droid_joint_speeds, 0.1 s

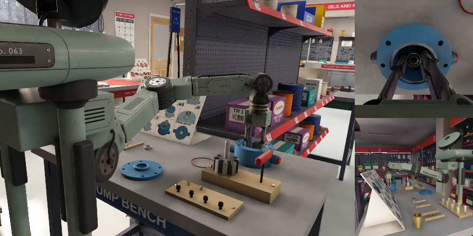R joints -17 110 91 70 -109 -95 -54, 799 -204 52, 0 0 -100, 0 100 0, 33. Torso joints 592. Base. Camera -161 -561 399, 78 58 -24, 61 -79 3

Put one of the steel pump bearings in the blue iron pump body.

[-0.05, -0.03, 0.00, 0.08, 0.02, 0.03, -0.03, 0.80, 0.000, 0.000, 0.000, 0.00]
